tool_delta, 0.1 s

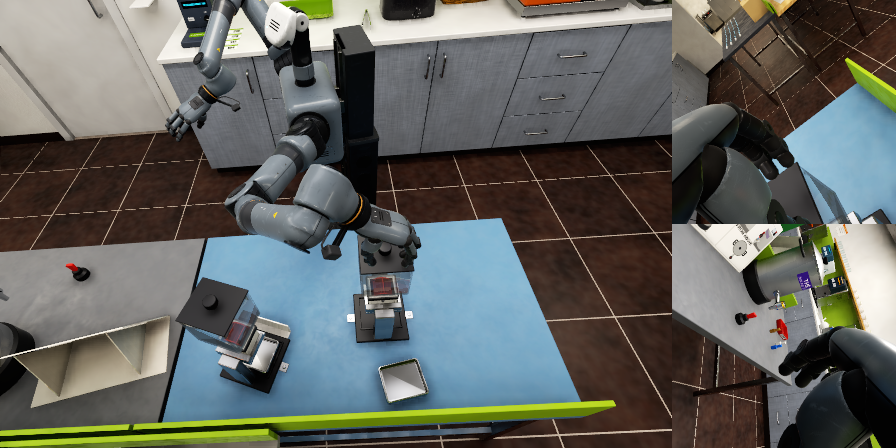R -565 689 989, -58 80 14, -50 -22 -84, 86, tips 16 -4 124, 28 98 125, 6 98 124, -17 98 121. L 65 570 357, 3 100 2, -100 3 -5, 46, tips 17 -15 124, 26 -78 125, 6 -78 125, -15 -78 121. Base. Camera 1707, -5 78 62, 100 7 0

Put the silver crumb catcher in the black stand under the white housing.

R500500500500500500499t500500500i500499500m500499500r500500500 L554505507500501497499t500500500i500500500m500500500r500500500 B500500500
